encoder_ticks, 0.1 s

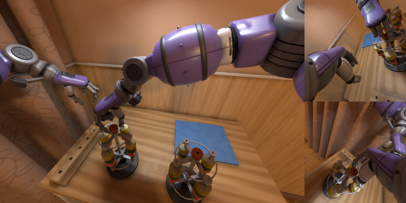R joints 129 12 -113 98 125 -35 -18, 387 136 238, 0 0 -100, 4 100 0, 17, tips 3 24 124, 27 69 125, 7 44 70, -10 41 63. L joints -49 118 58 83 141 -57 -65, 514 276 262, 13 -10 -99, -36 92 -14, 39, tips 15 -20 124, 24 -74 125, 7 -74 125, -10 -40 66. Torso joints 516. Base. Camera 119 0 529, 82 0 -57, 0 -100 0
3513,2187,766,3165,3474,1646,1841,17,3,24,124,27,69,125,7,44,70,-10,41,63,1494,3394,2713,2994,3654,1400,1303,39,15,-20,124,24,-74,125,7,-74,125,-10,-40,66,516,0,0,2048

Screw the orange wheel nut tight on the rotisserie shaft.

3513,2186,766,3165,3474,1646,1841,8,-3,32,124,34,62,125,7,44,70,-10,41,63,1494,3394,2713,2994,3654,1400,1303,39,15,-20,124,24,-73,125,7,-73,125,-10,-40,65,516,0,0,2048
